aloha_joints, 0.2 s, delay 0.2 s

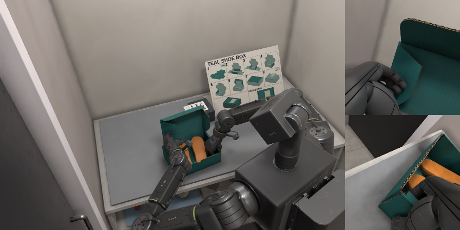R joints 76 40 -94 104 84 -57 -20, 455 -81 34, -3 -21 -98, 14 97 -21, 4, tips 13 29 104, 17 46 105, 2 45 104, -11 44 102, -23 42 91. L joints 45 45 -63 119 -5 -48 130, 563 58 164, 48 -76 -45, -88 -43 -21, 44, tips 13 -11 105, 18 -68 105, 4 -68 105, -11 -68 102, -23 -70 92. Torso joints 727. Base. Camera -301 579 1203, 64 -38 -67, -57 -81 -9
[0.782, 0.781, -1.106, 2.068, -0.093, -0.833, 2.274, 0.55, 0.013, -0.011, 0.105, 0.018, -0.068, 0.105, 0.004, -0.068, 0.105, -0.011, -0.068, 0.102, -0.023, -0.070, 0.092, 1.319, 0.706, -1.634, 1.815, 1.475, -0.987, -0.352, 0.05, 0.013, 0.029, 0.104, 0.017, 0.046, 0.105, 0.002, 0.045, 0.104, -0.011, 0.044, 0.102, -0.023, 0.042, 0.091, 0.727, 0.000, 0.000, 0.000]

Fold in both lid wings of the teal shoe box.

[0.778, 0.832, -1.102, 2.101, -0.069, -0.807, 2.267, 0.56, 0.013, -0.011, 0.105, 0.018, -0.069, 0.105, 0.004, -0.068, 0.105, -0.011, -0.067, 0.102, -0.023, -0.070, 0.092, 1.313, 0.690, -1.650, 1.797, 1.457, -0.993, -0.341, 0.00, 0.017, 0.063, 0.086, 0.016, 0.027, 0.096, 0.004, 0.036, 0.100, -0.010, 0.042, 0.101, -0.024, 0.041, 0.091, 0.726, 0.000, 0.000, 0.000]
